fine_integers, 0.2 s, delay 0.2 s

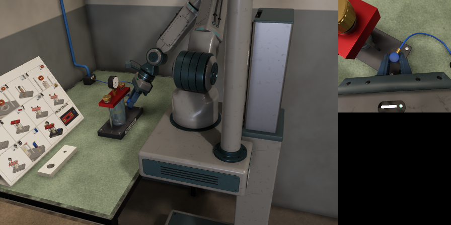R 392 -193 50, 47 31 -82, 56 -83 1, 21. Base. Camera -162 836 671, 30 -81 -50, -95 -32 -5
39186,-19338,5030,-27210,-8409,-8537,2056,0,0,0

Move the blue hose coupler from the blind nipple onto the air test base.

39116,-19408,5223,-27230,-8394,-8502,3200,-8,-2,-1
